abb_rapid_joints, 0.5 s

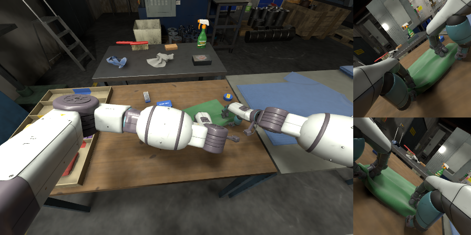R joints 50 76 -51 121 25 -32 49, 638 -337 828, 27 4 -96, 91 33 27, 31, tips 21 31 153, 30 83 155, 6 83 155. L joints 95 12 -103 113 16 -99 103, 592 -168 826, 25 5 -97, -97 2 -24, 5, tips 24 -51 148, 30 -74 152, 6 -78 152. Torso joints 454. Base. Head -6 50. Camera 204 -7 1406, 63 -6 -77, -10 -100 0
T_ROB_R: MoveAbsJ [50.4,76.0,-51.0,120.8,24.8,-32.5,48.6], vmax, fine, tool0;
T_ROB_R: g_MoveTo 30.9;
T_ROB_R: Set_thumb [21.0,31.4,153.0];
T_ROB_R: Set_index [30.0,82.5,154.7];
T_ROB_R: Set_middle [5.7,82.9,154.5];
T_ROB_L: MoveAbsJ [95.4,11.6,-103.0,113.1,15.9,-99.1,102.9], vmax, fine, tool0;
T_ROB_L: g_MoveTo 4.7;
T_ROB_L: Set_thumb [23.6,-51.0,148.3];
T_ROB_L: Set_index [30.1,-74.0,152.3];
T_ROB_L: Set_middle [5.8,-78.1,152.2];
Set_torso [454.1];
Set_base [0.0,0.0,0.0];
Set_head [-5.7,50.5];

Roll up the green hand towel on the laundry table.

T_ROB_R: MoveAbsJ [49.7,75.6,-51.3,120.1,19.3,-30.7,52.7], vmax, fine, tool0;
T_ROB_R: g_MoveTo 15.7;
T_ROB_R: Set_thumb [21.0,38.8,153.9];
T_ROB_R: Set_index [30.0,73.0,154.9];
T_ROB_R: Set_middle [5.7,73.6,154.7];
T_ROB_L: MoveAbsJ [95.4,11.1,-103.8,112.4,14.0,-99.5,103.3], vmax, fine, tool0;
T_ROB_L: g_MoveTo 0.0;
T_ROB_L: Set_thumb [24.2,-64.6,144.2];
T_ROB_L: Set_index [29.3,-61.1,148.6];
T_ROB_L: Set_middle [6.2,-70.4,151.2];
Set_base [-0.1,0.0,0.0];
